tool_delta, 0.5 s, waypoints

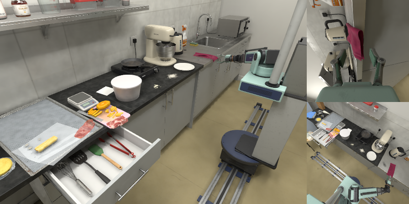R 701 693 1987, -82 21 53, 18 98 -12, 65. Base. Camera 834, 0 53 85, 100 0 0

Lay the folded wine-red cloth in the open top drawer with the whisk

R499491523505500500475
